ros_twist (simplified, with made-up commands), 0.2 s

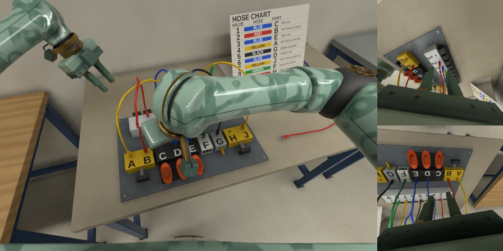R 351 56 225, 34 26 -90, -53 85 4, 30. L 558 260 215, 1 -38 -92, 93 -34 15, 30. Base. Head 0 53. Camera 116 0 581, 60 0 -80, 0 -100 0

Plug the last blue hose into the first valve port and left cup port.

right_twist: {linear: {x: -0.036, y: -0.087, z: 0.057}, angular: {x: -0.27, y: 0.56, z: -0.19}}
right_gripper: {position: 0.034}
left_twist: {linear: {x: 0.000, y: 0.044, z: 0.058}, angular: {x: 0.53, y: -0.36, z: -0.16}}
left_gripper: {position: 0.034}
cmd_vel: {linear: {x: 0.000, y: 0.000}, angular: {z: 0.00}}
head: {pan: 0.00, tilt: 0.00}
